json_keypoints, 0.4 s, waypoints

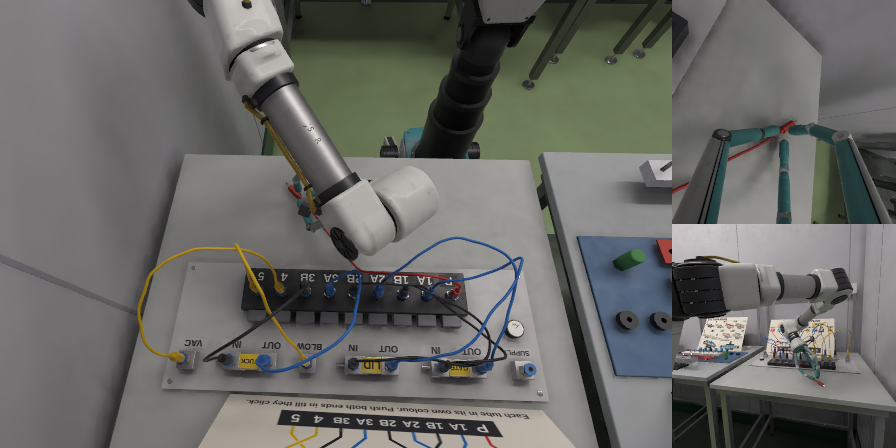R 398 -441 31, -48 -51 -72, -88 33 35, 16, tips 0 -14 199, 12 7 199, -12 7 200. Base. Camera 762 -381 654, -43 0 -90, 3 100 -1
{"arm": {"points": [454.9, -380.8, 117.1, 413.4, -447.3, 24.6, 382.0, -435.6, 37.1], "thumb": [0.0, -14.5, 199.4], "index": [12.1, 7.3, 199.4], "middle": [-12.3, 7.4, 199.8]}, "base": [0.0, 0.0, 0.000]}

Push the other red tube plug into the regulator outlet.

{"arm": {"points": [455.3, -380.9, 108.3, 413.8, -447.4, 15.7, 382.4, -435.7, 28.2], "thumb": [0.0, -14.4, 199.5], "index": [12.3, 6.6, 199.5], "middle": [-12.4, 7.6, 199.7]}, "base": [-0.4, -0.5, 0.000]}
